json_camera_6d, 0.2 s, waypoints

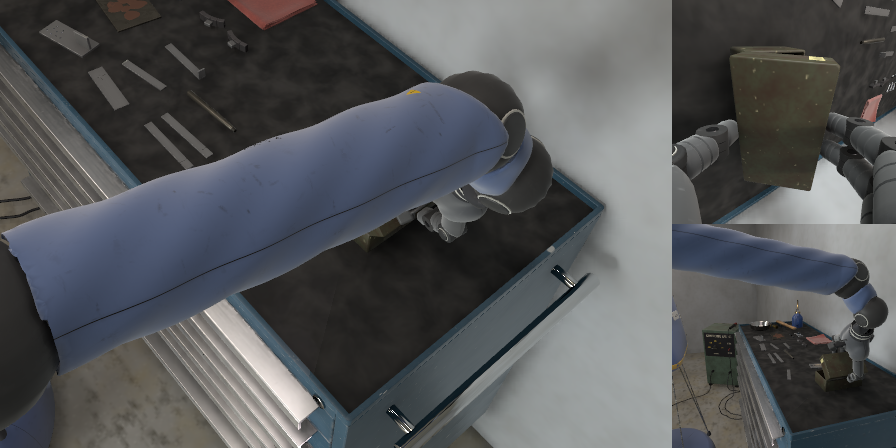R 95 -59 948, -28 -4 96, -48 -86 -17, 83, tips 0 -57 176, 15 49 178, -15 48 178. Camera 826, 5 -58 -81
{"arm": {"position": [0.095, -0.059, 0.948], "rotation": [-0.831, 0.511, -0.221, -0.481, -0.859, -0.174], "gripper": 0.083, "thumb": [0.000, -0.057, 0.176], "index": [0.015, 0.049, 0.178], "middle": [-0.015, 0.048, 0.178]}}

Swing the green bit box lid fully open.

{"arm": {"position": [0.092, -0.061, 0.948], "rotation": [-0.817, 0.534, -0.217, -0.536, -0.842, -0.057], "gripper": 0.095, "thumb": [0.000, -0.064, 0.176], "index": [0.015, 0.059, 0.178], "middle": [-0.015, 0.059, 0.178]}}
